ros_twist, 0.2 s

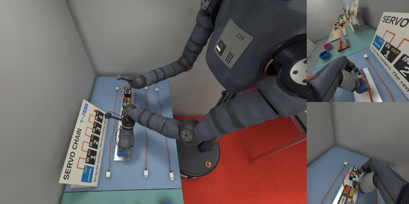R 489 -265 852, 40 -7 -92, -19 -98 -1, 6, tips 15 32 125, 15 62 126, 7 45 64, -10 42 57, -22 42 52. L 572 83 792, 29 -3 -96, -14 -99 -1, 5, tips 15 -33 124, 16 -60 126, 7 -45 63, -10 -43 56, -22 -42 51. Base. Camera 471 370 1560, -15 -57 -81, -98 22 2

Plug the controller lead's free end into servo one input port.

right_twist: {linear: {x: 0.000, y: 0.000, z: 0.000}, angular: {x: 0.00, y: 0.00, z: 0.00}}
right_gripper: {position: 0.000}
right_thumb: {thumb_x: 0.000, thumb_y: 0.000, thumb_z: 0.000}
right_index: {index_x: 0.000, index_y: 0.000, index_z: 0.000}
right_middle: {middle_x: 0.000, middle_y: 0.000, middle_z: 0.000}
right_ring: {ring_x: 0.000, ring_y: 0.000, ring_z: 0.000}
right_little: {little_x: 0.000, little_y: 0.000, little_z: 0.000}
left_twist: {linear: {x: 0.000, y: -0.004, z: -0.008}, angular: {x: 0.00, y: 0.00, z: 0.00}}
left_gripper: {position: 0.000}
left_thumb: {thumb_x: 0.000, thumb_y: 0.000, thumb_z: 0.000}
left_index: {index_x: 0.000, index_y: 0.000, index_z: 0.000}
left_middle: {middle_x: 0.000, middle_y: 0.000, middle_z: 0.000}
left_ring: {ring_x: 0.000, ring_y: 0.000, ring_z: 0.000}
left_little: {little_x: 0.000, little_y: 0.000, little_z: 0.000}
cmd_vel: {linear: {x: 0.000, y: 0.000}, angular: {z: 0.00}}
